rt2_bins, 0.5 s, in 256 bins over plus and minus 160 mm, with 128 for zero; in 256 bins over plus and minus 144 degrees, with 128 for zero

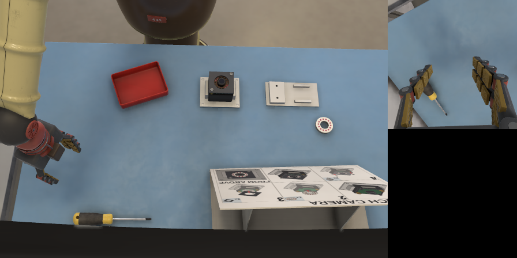R 728 -145 122, -1 0 -100, -97 26 1, 80. Base. Camera 934 202 1029, -35 -3 -94, -13 99 1

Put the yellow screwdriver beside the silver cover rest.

0 199 174 114 128 128 145 100 128 128 128
